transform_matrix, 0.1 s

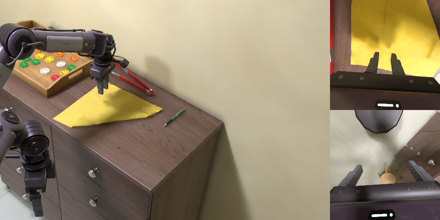R 305 44 156, 0 0 -100, 0 100 0, 110. L 477 614 57, 0 0 -100, -50 -86 0, 28. Camera 460 -672 1079, 16 74 -65, 99 -13 9
right matrix: -1.000 -0.001 -0.002 0.305 -0.001 1.000 -0.003 0.044 0.002 -0.003 -1.000 0.156; gripper: 0.110
left matrix: 0.865 -0.502 0.001 0.477 -0.502 -0.865 -0.003 0.614 0.002 0.002 -1.000 0.057; gripper: 0.028

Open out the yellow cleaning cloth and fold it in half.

right matrix: -1.000 -0.001 -0.001 0.305 -0.001 1.000 -0.002 0.044 0.001 -0.002 -1.000 0.156
left matrix: 0.847 -0.532 0.014 0.478 -0.532 -0.847 0.018 0.614 0.002 -0.022 -1.000 0.036
